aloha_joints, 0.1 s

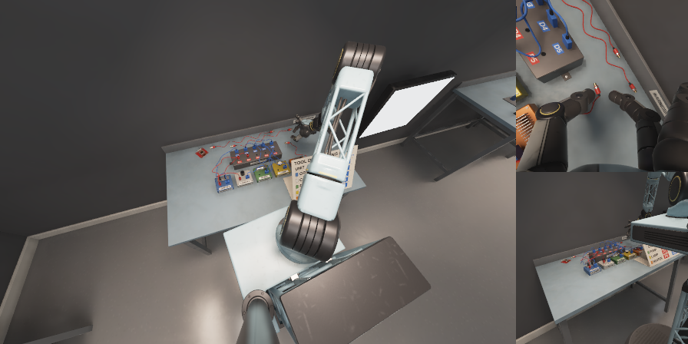R joints 44 58 0 97 80 35 -78, 707 -407 1001, 57 24 -79, 69 -65 31, 23, tips 0 -24 176, 30 125 157, 0 22 178, -30 125 157. Torso joints 753. Camera 3 176 1890, 49 -21 -85, -40 -92 0
[0.761, 1.016, -0.008, 1.693, 1.392, 0.619, -1.358, 0.15, 0.000, -0.024, 0.176, 0.030, 0.125, 0.157, 0.000, 0.022, 0.178, -0.030, 0.125, 0.157, 0.753]

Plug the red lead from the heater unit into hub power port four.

[0.761, 1.016, -0.009, 1.692, 1.391, 0.619, -1.358, 0.11, 0.000, -0.002, 0.170, 0.030, 0.127, 0.155, 0.000, 0.033, 0.179, -0.030, 0.126, 0.155, 0.753]
